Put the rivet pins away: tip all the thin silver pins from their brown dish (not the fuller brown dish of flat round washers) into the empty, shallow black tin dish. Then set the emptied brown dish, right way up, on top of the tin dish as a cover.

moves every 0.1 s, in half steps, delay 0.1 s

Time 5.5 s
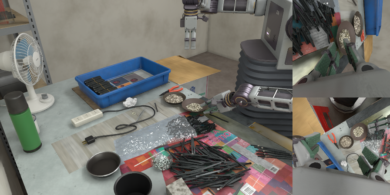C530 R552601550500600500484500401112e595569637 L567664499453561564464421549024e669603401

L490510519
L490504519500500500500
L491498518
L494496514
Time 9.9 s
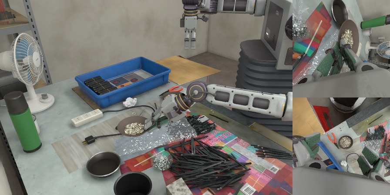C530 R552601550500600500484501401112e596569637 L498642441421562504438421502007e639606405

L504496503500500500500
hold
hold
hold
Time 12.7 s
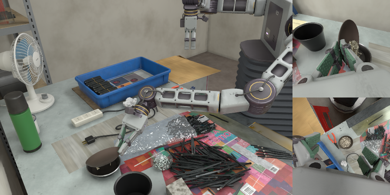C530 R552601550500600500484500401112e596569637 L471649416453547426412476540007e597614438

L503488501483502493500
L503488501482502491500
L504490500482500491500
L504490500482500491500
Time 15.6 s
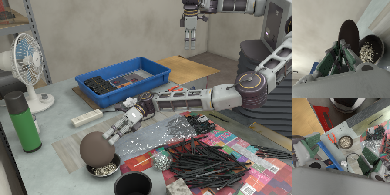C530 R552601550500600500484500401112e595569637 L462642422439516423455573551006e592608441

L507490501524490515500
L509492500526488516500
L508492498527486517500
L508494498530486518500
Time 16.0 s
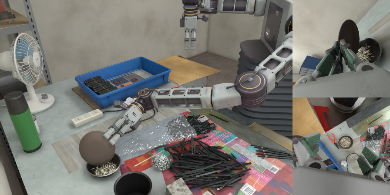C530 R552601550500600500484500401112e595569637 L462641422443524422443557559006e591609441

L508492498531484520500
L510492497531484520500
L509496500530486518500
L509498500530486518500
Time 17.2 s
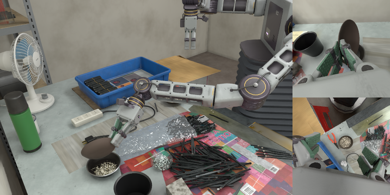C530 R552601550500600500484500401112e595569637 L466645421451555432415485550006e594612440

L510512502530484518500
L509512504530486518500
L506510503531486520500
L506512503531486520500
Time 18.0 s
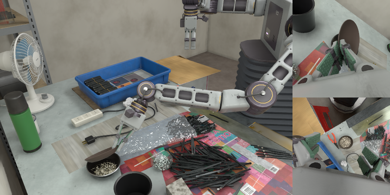C530 R552601550500600500484500401112e595569637 L468652423447568450417446515006e599617438

L505518504530484518500
L504518507530486518500
L502514508531486520500
L501512506531486520500
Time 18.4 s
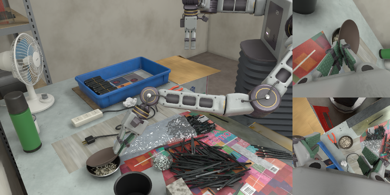C530 R552601550500600500484500401112e596569637 L468657423442571459425435492006e602620437

L501510506529486516500
L501506506526488516500
L501502506523490513500
L501500506518492513500
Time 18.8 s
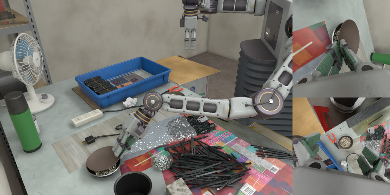C530 R552601550500600500484500401112e596569637 L468659424438571468434430473006e605623437

L502498504511494508500
hold
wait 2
L503498501
L504500500
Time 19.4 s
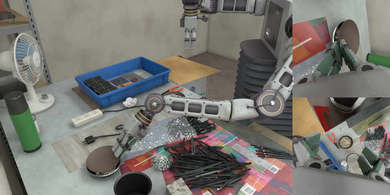C530 R552601550500600500484500401112e596569637 L468660425436571470437429467006e606624437

L504502500
L504502500
L505504502
L505504502
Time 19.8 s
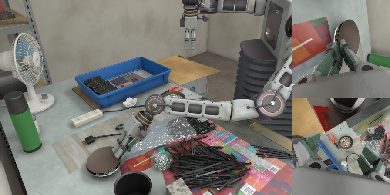C530 R552601550500600500484500401112e596569637 L468661424436571470437429467006e606624437

L503504501
L503502501
L503496501
L503494501
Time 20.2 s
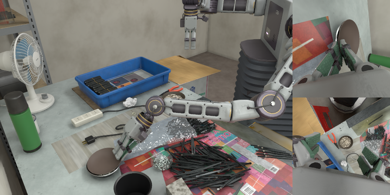C530 R552601550500600500484500401112e596569637 L468662424436571470437429468006e606625438

hold
hold
hold
hold
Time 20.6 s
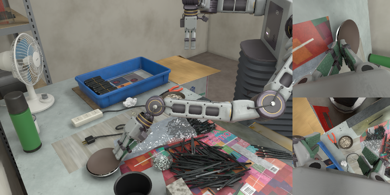C530 R552601550500600500484500401112e596569637 L468662424436571470437429468006e606624437

hold
L503492501
L503490501500500500514
L501488502500500500510
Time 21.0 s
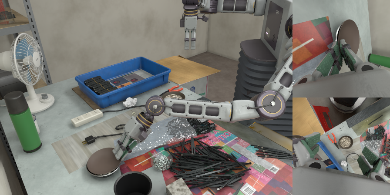C530 R552601550500600500484500401112e596569637 L468662424436571470437429467006e606624437

L502490504500500500517
L505492504
L508492503500500500515
L512492505
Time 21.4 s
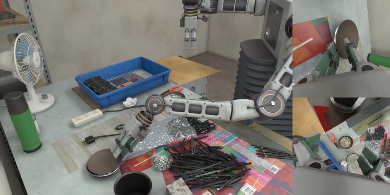C530 R552601550500600500484500401112e596569637 L469661425436571470437429467028e607624437

L515488508
L515468508
L512448505500500500495
L496444497
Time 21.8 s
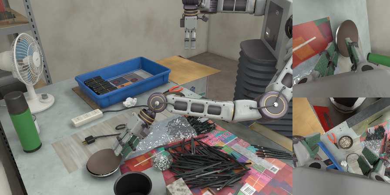C530 R552601550500600500484500401112e596569637 L471656426436571470437429467033e608624435

L475452486500500500476
L452474478
L439496474498500501480
L441518474
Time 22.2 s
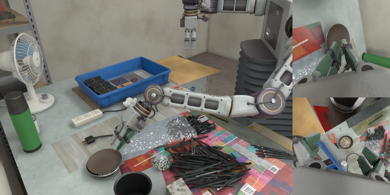C530 R552601550500600500484500401112e596569637 L464650422436571470437430467006e600618439

L455534479
L468540483
L485522492
hold
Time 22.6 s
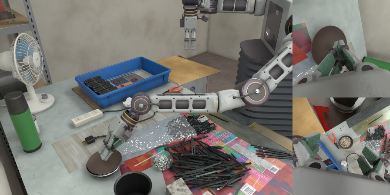C530 R552601550500600500484501401112e596569637 L454657417436571470437430467000e592613446

hold
hold
L503496501
hold
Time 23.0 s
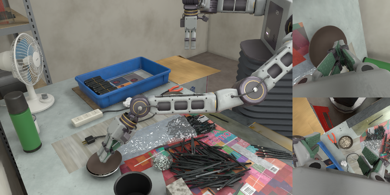C530 R552601550500600500484500401112e596569637 L454658417436571470437429468000e592613446

hold
hold
hold
hold
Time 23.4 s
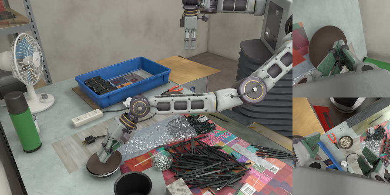C530 R552601550500600500484500401112e596569637 L454658418436571470437429468000e592613446

hold
hold
hold
hold
L511516503
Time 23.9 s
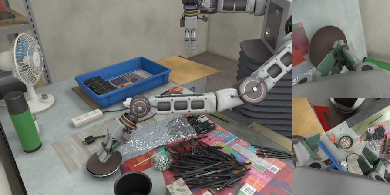C530 R552601550500600500484500401112e596569637 L454658417436571470437429468000e592613446

L515534503
L513536502
L505520502
L504512503
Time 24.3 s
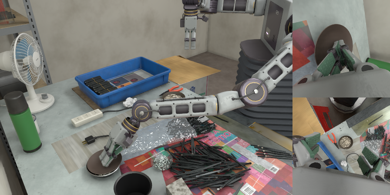C530 R552601550500600500484500401112e596569637 L455664418436571470437429468000e593616447

L503508501
L502510499
L502510499
hold
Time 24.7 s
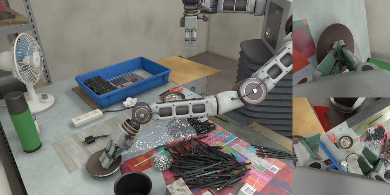C530 R552601550500600500484500401112e595569637 L455665418435570469438429468000e592615448

hold
L504508500
hold
hold
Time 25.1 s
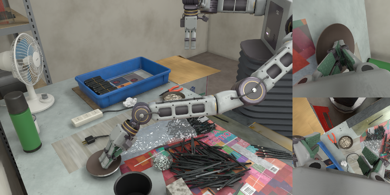C530 R552601550500600500484500401112e595569637 L455665418435570469438429468000e592615448

L504488500
L504466500
L507438501
L512420505500500500525
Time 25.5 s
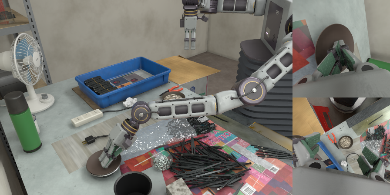C530 R552602550500600501484501401112e595569637 L455662417436570469437429468000e593615446

L524410512
L536406517502500499540
L548410522502500499540
L554414526500500500540
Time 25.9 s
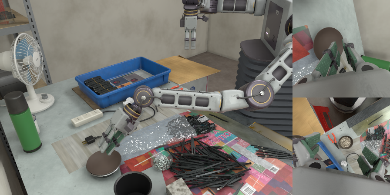C530 R552601550500600500484500401112e596569637 L460644420436571470437429468038e599616438

L559428526500500500540
L556442525500500500540
L542460521502500499528
L526474516
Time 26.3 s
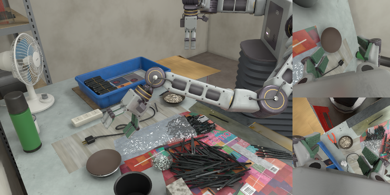C530 R552601550500600500484500401112e596569637 L471630425435570470438429468110e606617431

L513488507
hold
hold
hold
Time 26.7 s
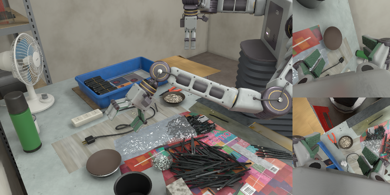C530 R552601550500600500484500401112e596569637 L473629426436571470437429467112e606617431

L504494503
hold
hold
L503496501
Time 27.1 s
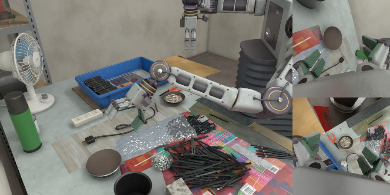C530 R552601550500600500484500401112e596569637 L474628427436571470437429467112e606617431

hold
hold
hold
hold
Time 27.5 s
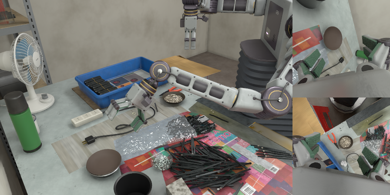C530 R552601550500600500484500401112e596569637 L474628426436571470437429467112e606617431

hold
hold
hold
hold
hold
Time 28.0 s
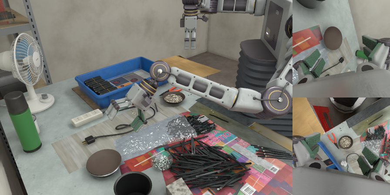C530 R552601550500600500484500401112e596569637 L474628426436571470437429467112e606617431

hold
hold
hold
hold
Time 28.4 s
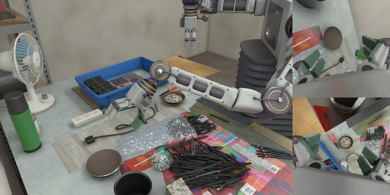C530 R552601550500600500484500401112e596569637 L474628426436571470437429467112e606617431

hold
hold
hold
hold
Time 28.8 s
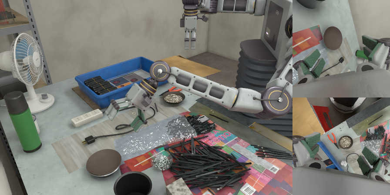C530 R552601550500600500484500401112e596569637 L474628426436571470437429467112e606617431

done
